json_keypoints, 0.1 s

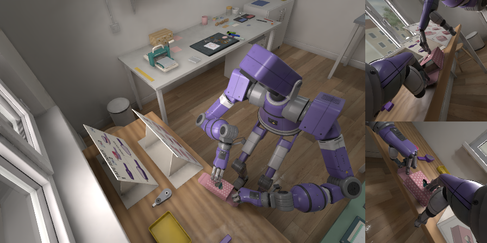R 427 -74 56, 8 -7 -99, 94 35 5, 96, tips 15 -9 124, 21 103 125, 4 103 125, -13 103 121. L 485 55 10, 28 -43 -86, -31 80 -50, 0, tips 21 -44 80, 17 -50 125, 6 -44 74, -10 -40 66. Base. Camera 896 188 1001, -47 -50 -73, -66 74 -9
{"right": {"points": [417.7, -66.4, 174.9, 372.8, -94.4, 52.6, 481.5, -54.4, 58.5], "thumb": [14.9, -8.6, 124.1], "index": [21.0, 102.9, 124.6], "middle": [4.2, 102.5, 125.2], "ring": [-12.8, 102.9, 121.2]}, "left": {"points": [451.8, 106.9, 113.5, 482.3, 63.5, 5.4, 488.6, 47.4, 15.5], "thumb": [21.0, -44.2, 80.2], "index": [16.8, -50.3, 125.2], "middle": [5.9, -43.7, 74.2], "ring": [-9.9, -40.0, 66.3]}, "base": [0.0, 0.0, 0.000]}

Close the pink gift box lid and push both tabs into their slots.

{"right": {"points": [415.6, -62.5, 175.2, 374.3, -95.7, 52.9, 482.8, -55.3, 60.3], "thumb": [14.9, -8.2, 124.1], "index": [21.0, 102.4, 125.8], "middle": [4.1, 102.6, 125.4], "ring": [-12.7, 103.4, 121.3]}, "left": {"points": [453.1, 104.9, 107.0, 482.7, 62.3, -1.6, 489.0, 46.1, 8.3], "thumb": [20.8, -44.0, 80.6], "index": [15.9, -55.8, 126.1], "middle": [5.8, -44.0, 74.2], "ring": [-10.2, -40.0, 66.7]}, "base": [0.1, 0.1, 0.000]}
